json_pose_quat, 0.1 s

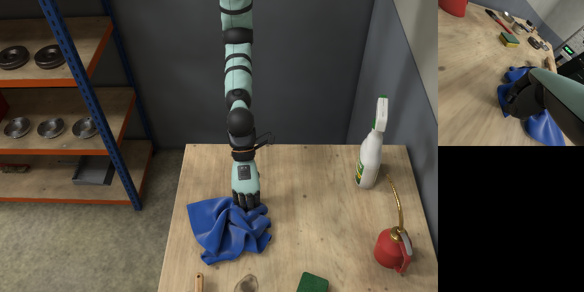R 421 54 19, 0 0 -100, 99 14 0, 4, tips 15 37 125, 21 56 125, 5 57 125, -12 57 122, -30 58 110. Base. Camera 1078 114 1004, -65 -13 -75, -9 99 -10
{"arm": {"position": [0.421, 0.054, 0.019], "rotation": [0.002, -0.656, -0.755, 0.000], "gripper": 0.004, "thumb": [0.015, 0.037, 0.125], "index": [0.021, 0.056, 0.125], "middle": [0.005, 0.057, 0.125], "ring": [-0.012, 0.057, 0.122], "little": [-0.030, 0.058, 0.110]}, "base": [0.000, 0.000, 0.000]}

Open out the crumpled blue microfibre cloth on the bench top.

{"arm": {"position": [0.421, 0.054, 0.014], "thumb": [0.015, 0.038, 0.124], "index": [0.022, 0.056, 0.125], "middle": [0.005, 0.056, 0.126], "ring": [-0.012, 0.058, 0.122], "little": [-0.031, 0.059, 0.110]}}
